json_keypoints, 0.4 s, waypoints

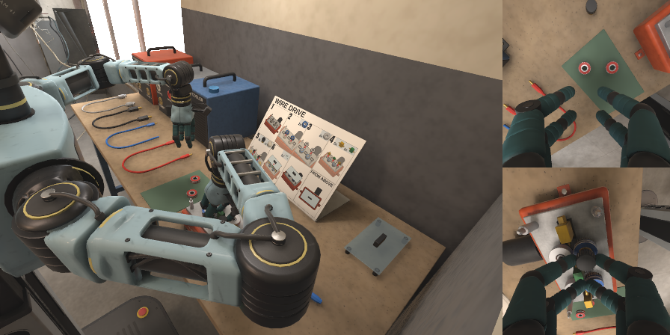R 368 -154 942, 0 14 -99, -98 22 3, 20, tips 18 -18 130, 19 17 131, -19 6 127, -19 -7 127. L 438 150 1001, 0 0 -100, -64 -77 0, 28, tips 19 22 131, 19 -22 131, -19 -21 131, -19 22 131. Base. Camera 92 -562 1456, 55 60 -58, 76 -65 6
{"right": {"points": [367.8, -170.2, 1060.6, 387.6, -157.9, 941.2, 348.9, -149.3, 942.3], "thumb": [18.1, -18.4, 130.4], "index": [18.6, 17.4, 130.8], "middle": [-18.6, 6.1, 126.8], "ring": [-18.6, -6.6, 126.9]}, "left": {"points": [438.0, 149.9, 1121.5, 423.1, 131.8, 1001.4, 453.7, 168.5, 1001.6], "thumb": [18.7, 21.8, 130.9], "index": [18.6, -22.2, 130.9], "middle": [-18.6, -21.3, 130.7], "ring": [-18.6, 21.8, 130.8]}, "base": [0.0, 0.0, 0.000]}

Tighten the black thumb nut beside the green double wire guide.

{"right": {"points": [367.6, -172.9, 1060.0, 383.9, -164.5, 940.8, 364.2, -150.8, 941.5], "thumb": [18.9, -7.4, 126.7], "index": [16.6, 1.2, 124.8], "middle": [-18.6, 2.5, 125.2], "ring": [-18.6, -2.5, 125.2]}, "left": {"points": [437.8, 149.2, 1121.8, 422.8, 130.9, 1001.7, 453.6, 167.9, 1001.9], "thumb": [18.7, 21.5, 131.0], "index": [18.6, -23.2, 130.9], "middle": [-18.6, -20.8, 130.1], "ring": [-18.6, 21.0, 131.2]}, "base": [-0.1, 0.1, 0.000]}
